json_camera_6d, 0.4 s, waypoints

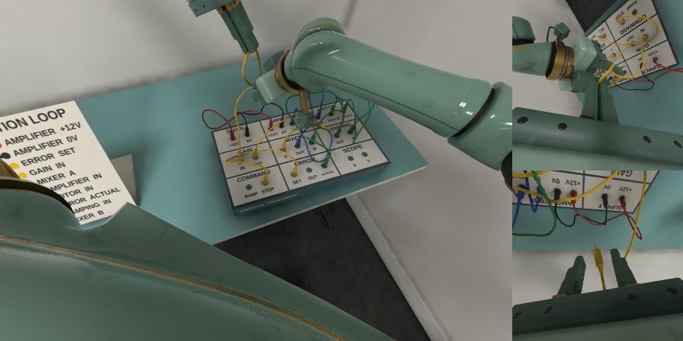R 21 -181 517, -34 -9 94, -80 56 -24, 40. L -13 -222 396, 46 54 71, -76 -17 63, 3. Base. Head 26 60. Camera 607, 0 -49 -87
{"right": {"position": [0.021, -0.181, 0.517], "rotation": [0.503, 0.825, 0.257, -0.796, 0.558, -0.235], "gripper": 0.040}, "left": {"position": [-0.013, -0.222, 0.396], "rotation": [-0.459, 0.824, -0.332, -0.761, -0.172, 0.626], "gripper": 0.003}, "base": [0.000, 0.000, 0.000], "head": [0.448, 1.052]}

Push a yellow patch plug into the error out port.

{"right": {"position": [0.018, -0.182, 0.519], "rotation": [0.504, 0.823, 0.261, -0.796, 0.560, -0.230], "gripper": 0.040}, "left": {"position": [-0.012, -0.222, 0.396], "rotation": [-0.459, 0.824, -0.332, -0.760, -0.171, 0.626], "gripper": 0.000}, "base": [0.000, 0.000, 0.000], "head": [0.447, 1.053]}
